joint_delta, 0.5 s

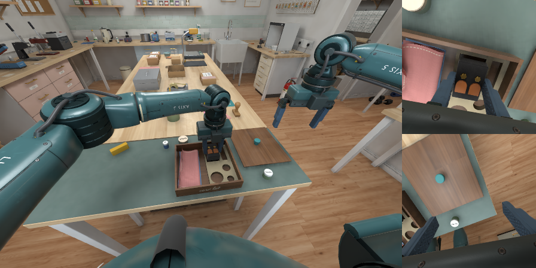R joints 115 70 -103 103 -80 99 -137, 425 -370 165, 0 -1 -100, -19 -98 1, 110. L joints 92 -7 -97 66 -85 84 -107, 459 -111 49, 0 0 -100, -1 -100 0, 45. Torso joints 380. Base. Camera 113 -13 437, 75 -12 -66, -16 -99 0

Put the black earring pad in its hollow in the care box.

L489497493490493491494490 B500500500
